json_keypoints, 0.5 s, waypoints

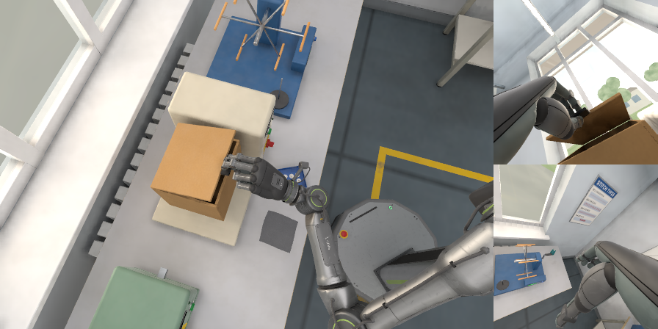R 710 19 879, 0 0 -100, 100 0 0, 114, tips 18 -13 147, 25 124 148, 5 125 149, -15 125 145, -33 123 122. L 501 657 341, 67 67 -31, -22 -23 -95, 1, tips 20 -48 145, 28 -67 148, 7 -67 148, -12 -49 68, -26 -49 61. Camera 220 757 1148, 31 -17 -94, -47 -89 1
{"right": {"points": [710.3, 18.9, 999.0, 642.9, 18.8, 879.2, 777.1, 18.7, 878.9], "thumb": [17.8, -12.6, 147.0], "index": [25.1, 124.1, 148.4], "middle": [4.7, 124.6, 149.1], "ring": [-14.9, 125.1, 144.7], "little": [-33.4, 123.0, 122.4]}, "left": {"points": [421.1, 576.5, 378.9, 499.0, 655.0, 331.1, 503.6, 659.8, 351.3], "thumb": [19.6, -47.8, 145.5], "index": [28.0, -66.8, 147.8], "middle": [6.7, -67.0, 147.5], "ring": [-12.0, -49.0, 67.6], "little": [-25.7, -48.9, 61.1]}}

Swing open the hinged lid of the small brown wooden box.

{"right": {"points": [709.9, 20.2, 999.0, 642.7, 20.1, 879.1, 776.9, 20.0, 879.0]}, "left": {"points": [457.2, 612.6, 484.0, 519.2, 675.1, 401.8, 528.1, 683.9, 417.7], "thumb": [21.3, -70.9, 134.9], "index": [26.0, -56.0, 143.1], "middle": [6.7, -56.0, 141.5], "ring": [-12.0, -50.9, 66.7], "little": [-25.7, -49.8, 60.1]}}
